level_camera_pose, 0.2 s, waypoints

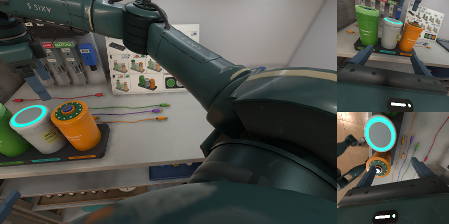R -344 255 354, 0 100 0, -50 0 87, 98. L -384 358 97, 1 18 98, 100 0 -1, 105. Base. Head -48 46. Camera 484, 0 72 70, 100 0 0
R414564338500600500450500587098 L404589274501518598600500499105 B500500500 E500500

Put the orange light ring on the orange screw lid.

R414564338500600499450500587098 L404589275502517598600500498105 B484470499
